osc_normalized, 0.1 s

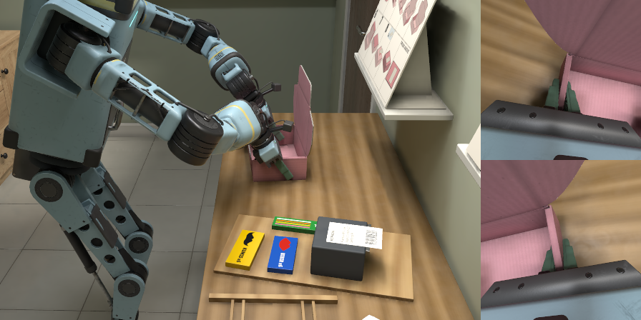R 539 -110 21, 55 0 -84, 0 -100 0, 10. L 541 114 37, 58 0 -82, 1 -100 0, 9. Base. Camera 344 -1471 770, 4 89 -46, 100 -5 -1

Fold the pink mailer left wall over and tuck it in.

[0.000, 0.000, 0.000, 0.000, 0.000, 0.000, 0.84, 0.000, 0.000, -0.014, 0.000, 0.000, 0.000, 0.85, 0.000, 0.000, 0.000]
